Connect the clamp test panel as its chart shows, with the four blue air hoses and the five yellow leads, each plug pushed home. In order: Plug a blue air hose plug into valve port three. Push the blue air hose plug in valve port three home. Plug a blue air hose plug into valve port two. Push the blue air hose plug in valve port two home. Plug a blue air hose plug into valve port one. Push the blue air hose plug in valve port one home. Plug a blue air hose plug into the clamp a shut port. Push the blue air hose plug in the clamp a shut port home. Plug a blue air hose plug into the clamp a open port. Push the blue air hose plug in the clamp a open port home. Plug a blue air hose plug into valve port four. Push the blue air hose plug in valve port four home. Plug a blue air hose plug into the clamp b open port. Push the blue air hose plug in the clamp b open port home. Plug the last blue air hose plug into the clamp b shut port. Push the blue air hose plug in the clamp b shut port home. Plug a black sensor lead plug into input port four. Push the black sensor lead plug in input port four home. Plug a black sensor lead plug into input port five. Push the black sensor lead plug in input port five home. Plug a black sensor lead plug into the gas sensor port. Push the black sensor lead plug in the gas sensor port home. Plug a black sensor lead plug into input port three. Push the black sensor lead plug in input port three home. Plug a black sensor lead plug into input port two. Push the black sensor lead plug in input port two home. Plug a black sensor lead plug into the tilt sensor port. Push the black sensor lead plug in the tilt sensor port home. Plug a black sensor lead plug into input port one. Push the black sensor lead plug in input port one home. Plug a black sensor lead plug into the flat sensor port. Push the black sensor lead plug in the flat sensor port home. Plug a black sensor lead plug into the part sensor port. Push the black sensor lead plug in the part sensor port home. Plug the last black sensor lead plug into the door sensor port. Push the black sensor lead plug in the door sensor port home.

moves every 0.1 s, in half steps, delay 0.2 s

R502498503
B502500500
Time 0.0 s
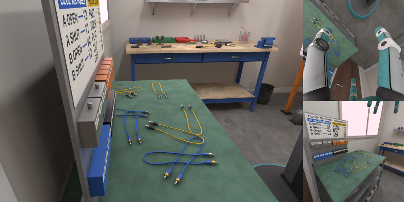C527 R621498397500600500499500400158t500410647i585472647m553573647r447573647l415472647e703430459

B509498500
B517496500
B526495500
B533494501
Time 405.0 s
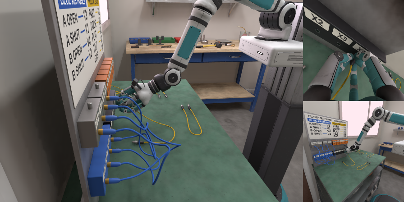C527 R471605435414550491505527596013t500487645i513496646m507511646r491515647l484494646e574487463

Rt500494501i507497500m504506500r497503500l496499501
Ri502499500m502503501r499501501
R510494503t500496501i503499501m503503501r498502501l497500501
R517492505t500494500i504499500m503504500r497504500l495499500
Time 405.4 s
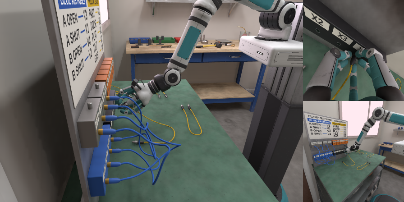C527 R471605435414550491505527596027t500479646i521493646m512517646r487518646l478492646e574487463

R512494503m503504500l496499500
Ri503499500
hold
hold
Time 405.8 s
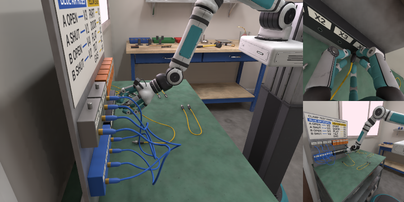C527 R473605435414550491505527596036t500473646i524492646m515521646r485521646l474492647e575485463

R521482504t500498500i503499500m501502500r499502500l498500500
R542468505t500494500i506498500m503505500r497505500l495498500
R570460509500504500500
R592462514499510498500
R604462513498518497500
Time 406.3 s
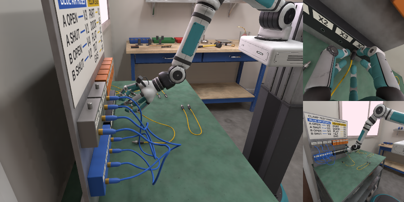C527 R477601435414550491505527596041t500471646i527491646m517523646r483523646l472491647e577481462

R604464510496526495500l499500500
R603468508496532495500
R600470511495536494500
R594470510495538494500
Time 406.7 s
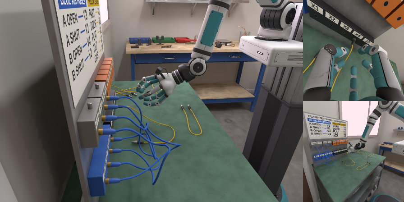C527 R498594438414552500518528594049t500467646i531490647m519527646r481527646l469490647e587468459

R591470510495538494500
R587472508495538494500
R583474506495538494500
R581474506497538492500
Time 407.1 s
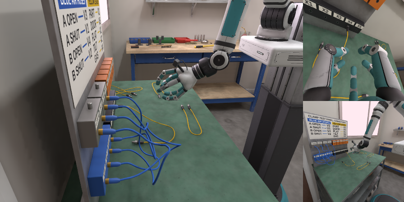C527 R519587440420556520543531585050t500467646i531490647m519527646r481527646l469490647e599458454

R580474508497538492500
R579474517495538494500
R577474524495538494500
R568476535495538494500
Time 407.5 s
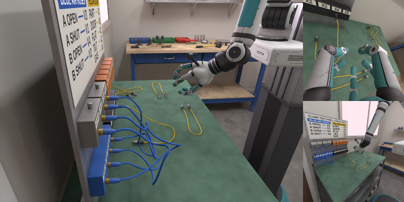C527 R537582442430560539565531569050t500467646i531490647m519527646r481527646l469490647e610452451

R555482551495538494500
R532490567494538492500
R509500577494538492500
R494524576495538494500
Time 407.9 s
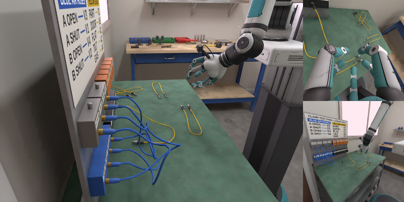C527 R552577450446565554583530547050t500467646i531490647m519527646r481527646l469490647e616447455

R488550563495536494500
R486574541495536494500
R488588520495536494500
R489598509495534494500
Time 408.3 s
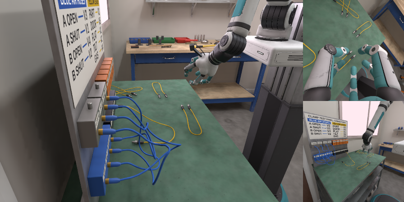C527 R552583466466570563594527521050t500467646i531490647m519527646r481527646l469490647e608449458

R491600505495532494500
R491596502495528497500
R491582502496522498500
R496550501497512500500
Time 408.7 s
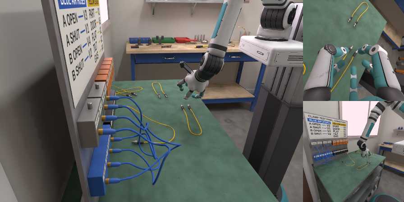C527 R550604468487573567597522495050t500467646i531490647m519527646r481527646l469490647e592466453

R498518501497504500500
hold
hold
R502498503500500500500
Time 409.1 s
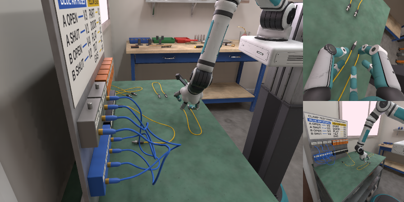C527 R548616468495574567596521484050t500467646i531490647m519527646r481527646l469490647e586477451

hold
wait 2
R501512530500502500500
R499528557500504500500
R498532565500506500500
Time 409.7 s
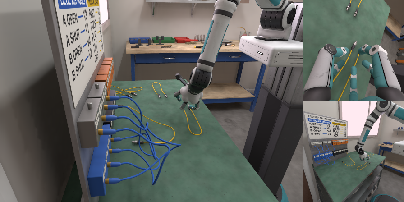C527 R548616468495574567597521484050t500467646i531490647m519527646r481527646l469490647e586477451

R498528555
R500528543498502501500
R500526533
R500522523
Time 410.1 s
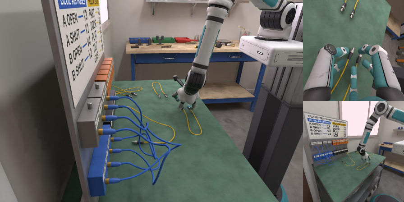C527 R548623480498574567596520481050t500467646i531490647m519527646r481527646l469490647e580481456

R501520514t500501500i498501500m499499500r500499500l502501500
R502516509t500505500i495502500m497496500r502496500l505502500
R502510503t500508500i492503500m495493500r505493500l508503500
R502508503t500510500i490503500m494491500r505491500l509504500
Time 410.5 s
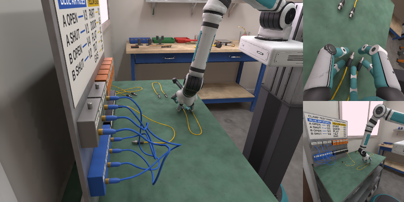C527 R547628485498574567596521480049t500467646i531490647m519527646r481527646l469490647e577485459

R504510505t500511500i489503500m493490500r505491501l510504500
R504508505t500511501i488504500m493490500r505490501l510505501
Rt500507500i493502499m496494499r500497500l505503500
Rt500503496i493502494m496494494r502493495l506504495
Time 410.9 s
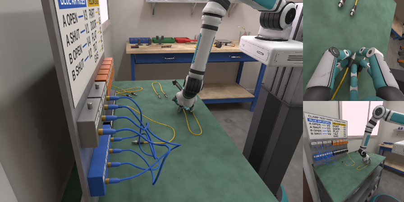C527 R547630485498575566596521480029t500477646i522493647m513518647r488519646l480492646e576486458

R504502505t500510491i483505486m490486486r508484486l517509486
Rt500517486i475508478m484478478r515474477l527513476
R501496502t500517488i477508481m486481481r514474478l526514477
R501480502t500515490i479508484m487481484r513475480l525515479
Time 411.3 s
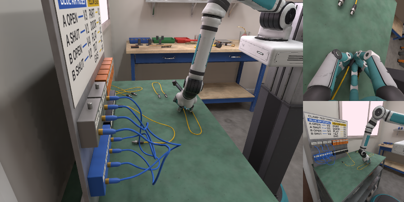C527 R547631486498575567596521480012t500486643i510496642m506509642r494515644l487491644e576487458

R503460500
R503436500
R501428502
R501452502i480507483m487482482
